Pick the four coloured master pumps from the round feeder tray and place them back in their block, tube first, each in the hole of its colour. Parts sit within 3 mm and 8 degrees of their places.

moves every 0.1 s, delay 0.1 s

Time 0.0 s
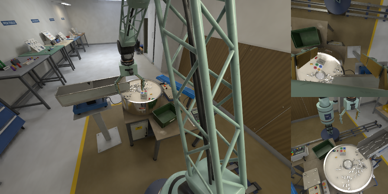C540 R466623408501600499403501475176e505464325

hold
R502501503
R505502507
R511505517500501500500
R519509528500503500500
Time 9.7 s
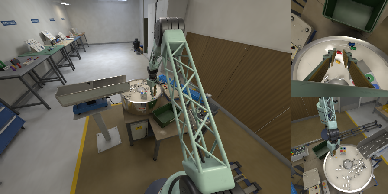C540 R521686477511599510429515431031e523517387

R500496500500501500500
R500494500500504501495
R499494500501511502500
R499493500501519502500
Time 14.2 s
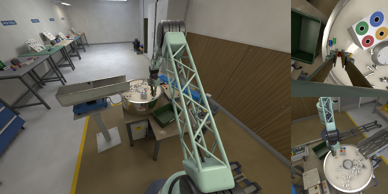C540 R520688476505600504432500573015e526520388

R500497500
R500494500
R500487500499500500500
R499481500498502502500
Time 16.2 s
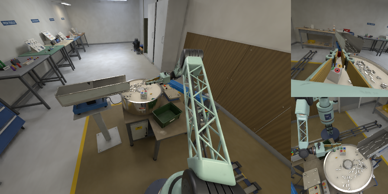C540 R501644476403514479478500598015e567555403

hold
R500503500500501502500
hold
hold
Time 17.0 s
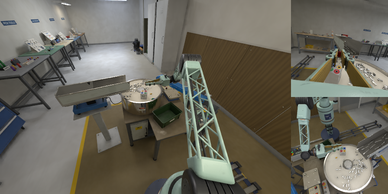C540 R500646476402506480480500598015e568563405

R500527500
R500532500
R499533500
R500529500
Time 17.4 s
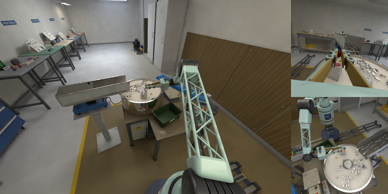C540 R500658476402506479479500598015e569572407

R500523500
R501515500
R500508500
R500503500
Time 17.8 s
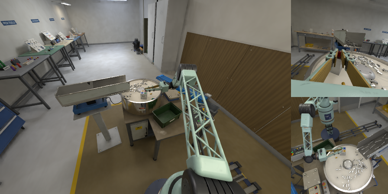C540 R500666476402505480480500598015e569580408

hold
hold
hold
R500500500500500500514
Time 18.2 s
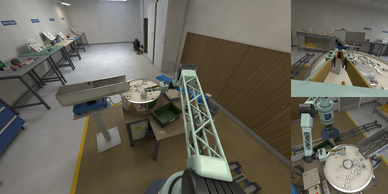C540 R500667476402506480480500598015e569580409

R500500500500500500511
hold
hold
hold
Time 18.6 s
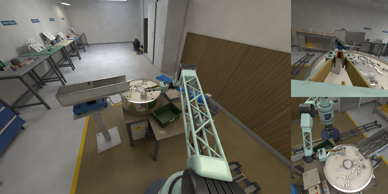C540 R500667476402506480480500598015e569580409

hold
hold
hold
hold
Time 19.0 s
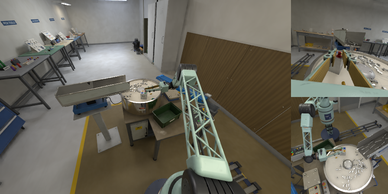C540 R500667476402506480480500598026e569580409

hold
hold
hold
hold
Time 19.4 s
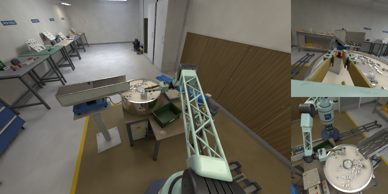C540 R500667476402506480480500598026e569580409

hold
R501499500
R502497500
R505493500501499499500
R507489501503498498500
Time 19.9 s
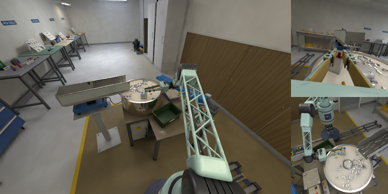C540 R501666476402506480480500598026e569580408

R509486502509495495500
R509485501515491492505
R511486500521485488500
R513488499526480485500
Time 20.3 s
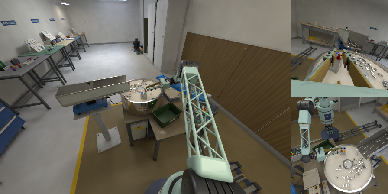C540 R505661477405518473470486595026e570574407

R516494497528477484500
R517500494527475484500
R516507492526473484500
R513511490525471483500
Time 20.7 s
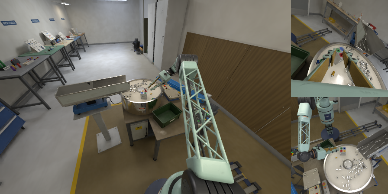C540 R512659475424550458437463569031e564563406

R511514490525469483500
R510514490525469483500
R508515490524468482500
R505515489524468481500
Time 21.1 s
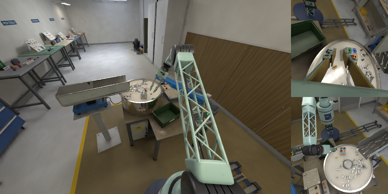C540 R517666470456579456410462522031e551548402

R501516490524468482500
R499514489525468482500
R495511491525469483500
R491510491524470485500
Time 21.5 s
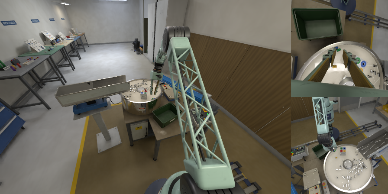C540 R518673466491596475406483470031e534526393

R488507493522474488500
R487505494519478490500
R490503496514485493500
R495503498508491496500
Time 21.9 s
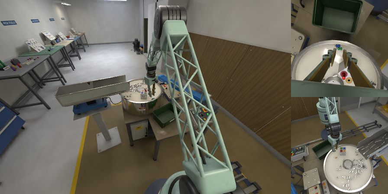C540 R514676464510599504422510438031e521508380

R498503499
R499502500
R500502500500500500500
hold
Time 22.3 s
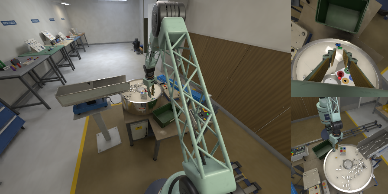C540 R513677464512599509426515435031e518505378

R500500499
hold
R500500500500500500495
R501500500500502500500
R501500499501504501500
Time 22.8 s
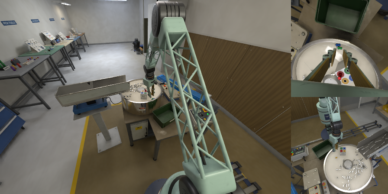C540 R513677464511599509426515435031e518505378

R503499499502511502500
R505498499502519504500
R507497498503527505500
R508496496503532506500
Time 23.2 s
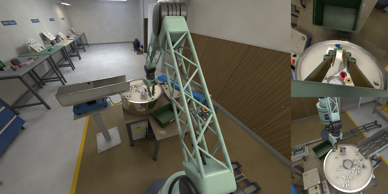C540 R515677463510599509416514448026e520505377

R506495495503535506500
R503495495502535506500
R498496496502535505500
R495497497501535505500
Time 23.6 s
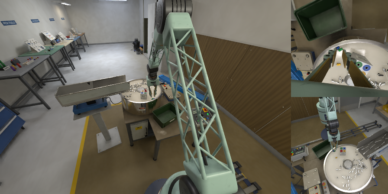C540 R517675461506599510400507496026e523502375

R492500498500535504500
R491502499499535504500
R491505499499535503500
R493508499499533502500
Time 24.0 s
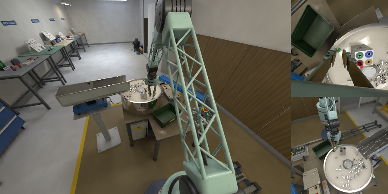C540 R514674460505600508412501547026e522502375

R496508499498529501500
R498507500498523501500
R499505501499515501500
R500503500500508500500
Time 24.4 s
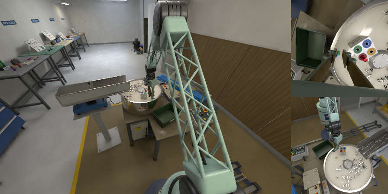C540 R511677460506600503440501580026e520505378

R500502500
R500501500
hold
hold
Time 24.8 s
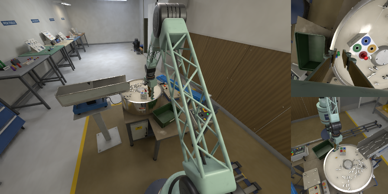C540 R511678460506600503446501584026e520506379

hold
R500506500
R500512499
R500513500
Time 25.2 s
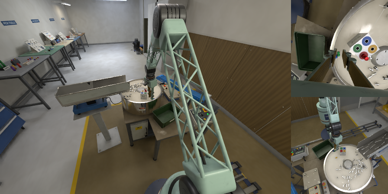C540 R511680460506600503446501584026e520507379

R500510500
R500507500
R501507500
R501506500
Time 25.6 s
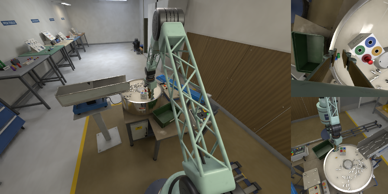C540 R511684460506600503446501584026e519510381

R501507500
R500508500
R500510500
hold
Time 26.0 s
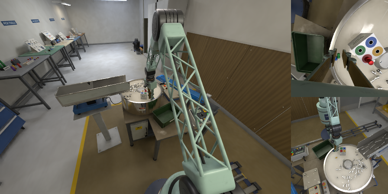C540 R511685460506600502446501584026e519511382

R501510500501500501484
hold
hold
hold
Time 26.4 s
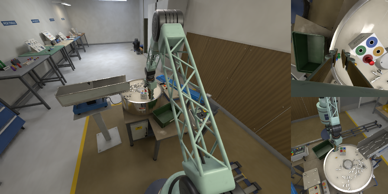C540 R512686460506600502446502584012e519511382

hold
hold
R500502500500500500497
hold
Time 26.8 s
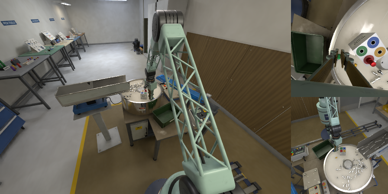C540 R512687460506600503446500584012e519511382

hold
R499499500
R500495500500501501500
R500486501499501502500
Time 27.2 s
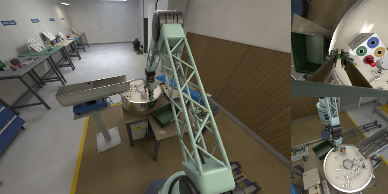C540 R512686460506600503446501584012e519511382

R501477503497501504500
R501471509493504509500
R501469516490507515500
R499469518487509522500
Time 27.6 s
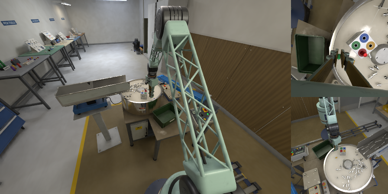C540 R512676463498600497450501587011e523508381

R497471516487511528500
R496470516489514532500
R495468515491516535500
R494465513494518537500
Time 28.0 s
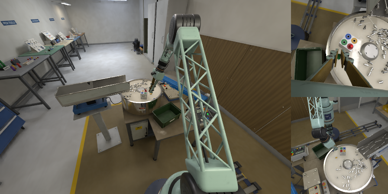C540 R510663469460591485466500594011e540514386

R493465511497519537500
R492464507499521536500
R491467502501521534500
R491470497502521532500
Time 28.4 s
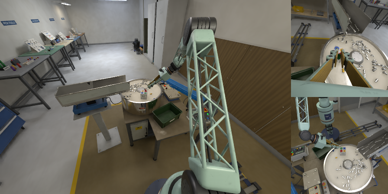C540 R506649473421562499495494600011e559517386

R489473491503521531500
R487478485503520529500
R488487484503519528500
R490501485503518527500
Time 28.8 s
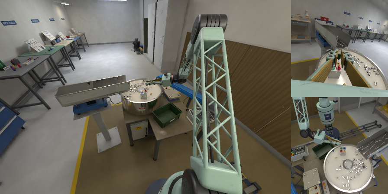C540 R501638468408526528527493596011e567515384

R494512489503515523500
R497512494503509516500
R499507498502503509500
R500504500501500505500
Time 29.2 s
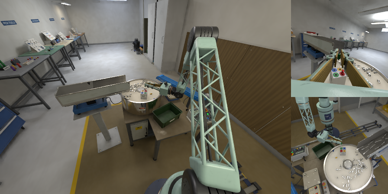C540 R499641465412501547547499588011e568526390

hold
hold
R499500499500500500500
hold
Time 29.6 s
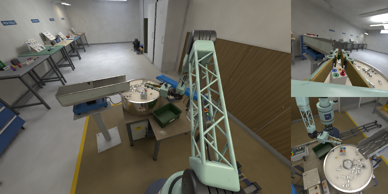C540 R499642465411498546546500589011e568530392

hold
R500504500
R500510500
R501519501
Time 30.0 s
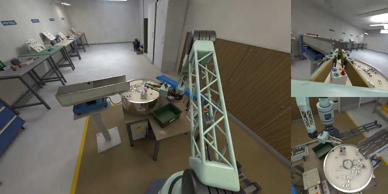C540 R499643465411498546546500589011e568530393

R501527501
R501533501
R500534501
R500530499
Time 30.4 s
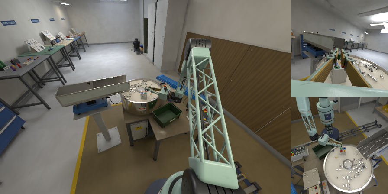C540 R499655465411498546546500589011e569540397

R500524499
R500515499
R500509500
hold
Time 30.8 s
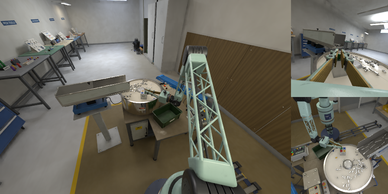C540 R499664465411498546546500589011e570550401

hold
hold
R500501500500500499514
hold
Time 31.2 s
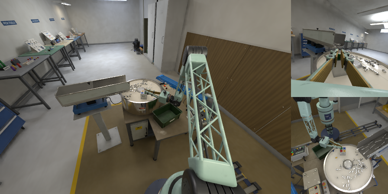C540 R499664465411498546546500589011e570550401

R500501500500500500500
R499500500
hold
hold
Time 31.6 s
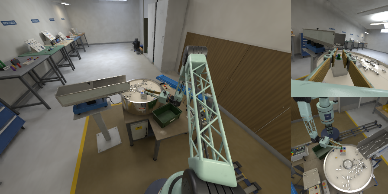C540 R499664465411498546546500589026e570550401

hold
hold
hold
hold
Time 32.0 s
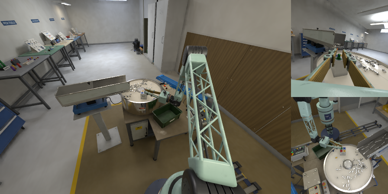C540 R499664465411498546546500589026e570550401

hold
hold
hold
R501498500
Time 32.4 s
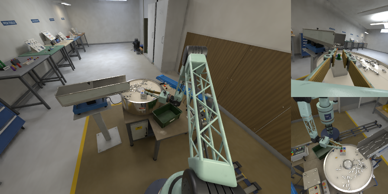C540 R499664465411498546546500589026e570550401

R502496499
R505492497500499499500
R507489496499496498500
R511487499497490496500
